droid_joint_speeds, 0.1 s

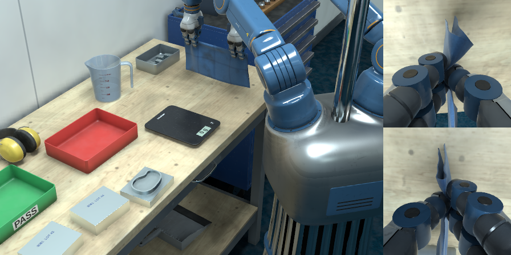R joints -27 68 13 65 -35 64 -82, 515 144 179, 4 -3 -100, -71 71 -5, 0, tips 0 -7 117, 16 9 120, -16 9 120. L joints 0 68 -32 37 12 73 120, 655 286 180, 3 -3 -100, 71 -71 5, 0, tips 0 8 117, 16 -9 120, -16 -9 120. Torso joints 329. Camera -1267 689 1093, 81 -17 -56, -21 -98 -1

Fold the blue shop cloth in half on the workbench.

[0.00, 0.00, 0.00, 0.00, 0.00, 0.00, 0.00, 1.00, 0.000, 0.000, 0.000, 0.000, 0.000, 0.000, 0.000, 0.000, 0.000, 0.00, 0.00, 0.00, 0.00, 0.00, 0.00, 0.00, 1.00, 0.000, 0.000, 0.000, 0.000, 0.000, 0.000, 0.000, 0.000, 0.000, 0.000]
